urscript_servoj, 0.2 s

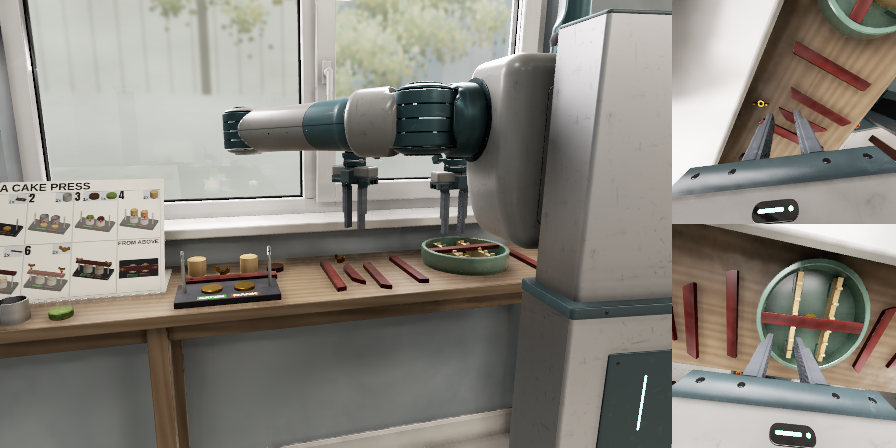R joints 80 19 -83 107 -98 96 -100, 530 -13 112, 0 -1 -100, 13 -99 1, 39. L joints 86 49 -88 110 87 -89 13, 570 263 127, 0 -1 -100, -75 -67 0, 36. Torso joints 656. Base. Camera -671 491 401, 97 -14 -21, -14 -99 0
servoj([1.3970, 0.3255, -1.4560, 1.8746, -1.7133, 1.6828, -1.7443]) # right
rq_move(177) # right
servoj([1.5035, 0.8594, -1.5413, 1.9264, 1.5209, -1.5590, 0.2254]) # left
rq_move(184) # left
set_torso([0.656])
set_base([0.000, 0.000, 0.0000])

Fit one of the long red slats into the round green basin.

servoj([1.3879, 0.1475, -1.4722, 1.7665, -1.7373, 1.6745, -1.6663]) # right
servoj([1.5299, 0.9978, -1.5540, 1.8920, 1.5387, -1.5603, 0.1839]) # left
rq_move(178) # left
set_torso([0.654])
set_base([0.000, 0.000, -0.0003])
